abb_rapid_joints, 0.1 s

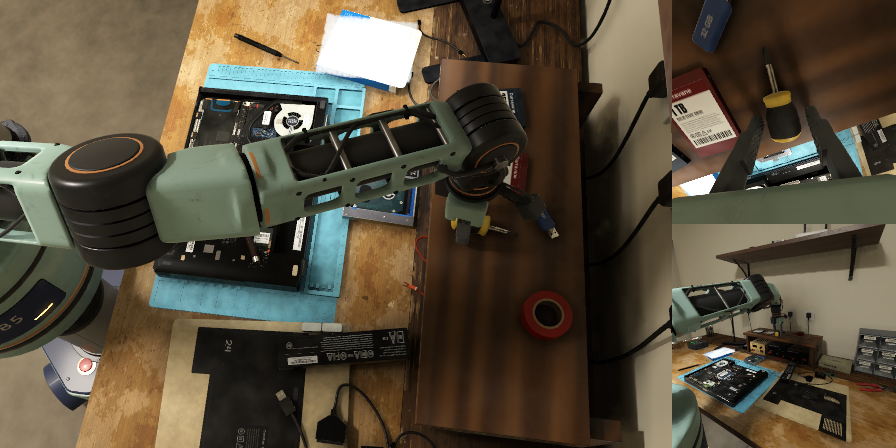R joints -35 75 60 43 -62 77 -140, 509 611 180, 9 5 -99, 54 -84 0, 48. Torso joints 155. Camera 674 284 962, -33 21 -92, 61 79 -4
MoveAbsJ [-34.6,75.3,60.0,43.4,-62.1,76.8,-140.1], vmax, fine, tool0;
g_MoveTo 47.7;
Set_torso [154.9];

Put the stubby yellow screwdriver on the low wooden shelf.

MoveAbsJ [-33.2,72.8,60.3,46.8,-61.7,76.4,-138.7], vmax, fine, tool0;
